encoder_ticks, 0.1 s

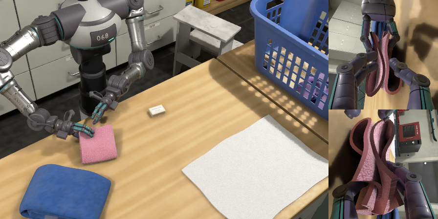R joints 113 69 30 97 -122 33 33, 413 -247 46, 73 66 -19, 20 7 98, 11, tips 0 -17 96, 8 5 98, -8 5 98. L joints 36 -7 124 84 -155 -27 13, 367 -200 48, 48 -87 -13, -23 2 -97, 12, tips 0 12 96, 8 -12 97, -8 -10 97. Torso joints 299. Camera 1234 -649 1076, -53 46 -71, 61 79 5
3329,2831,2389,3157,656,2424,2422,11,0,-17,96,8,5,98,-8,5,98,2459,1968,3459,3006,290,1745,2193,12,0,12,96,8,-12,97,-8,-10,97,299

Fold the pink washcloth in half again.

3338,2833,2385,3160,653,2421,2427,0,0,-11,95,8,-1,95,-8,-1,95,2390,1888,3519,2960,196,1757,2230,3,0,7,96,8,-7,97,-8,-4,97,299
